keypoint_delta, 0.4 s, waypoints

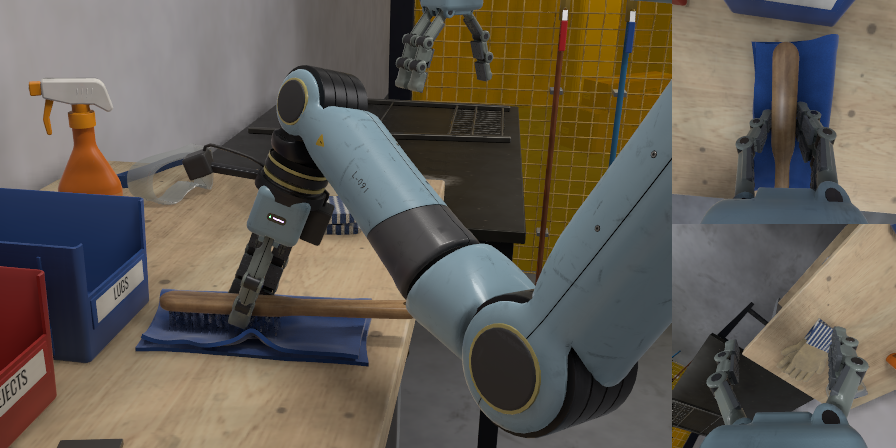R 147 191 1036, 0 100 0, -83 0 -55, 104. L -95 367 732, -36 93 4, 12 0 99, 29. Camera 398, 0 35 94, 100 0 0

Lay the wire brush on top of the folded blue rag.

R499500500 L499498500499501487502501509
